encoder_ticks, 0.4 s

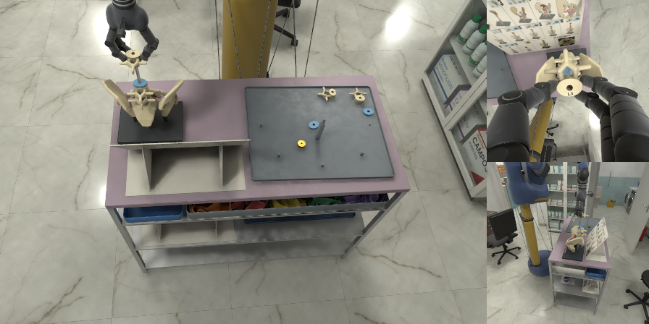R joints 55 132 -72 121 -70 13 -136, 179 -822 1271, 0 -2 -100, -75 -66 2, 34, tips 0 -29 176, 15 31 178, -15 23 177. Torso joints 945. Base. Camera 1013 -1221 2159, -34 38 -86, 67 74 6
2673,3550,1229,3420,1247,2196,496,34,0,-29,176,15,31,178,-15,23,177,945,0,0,2048

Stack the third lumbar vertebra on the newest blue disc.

2680,3546,1211,3421,1262,2182,498,19,0,-19,173,15,20,175,-15,16,175,946,0,0,2048
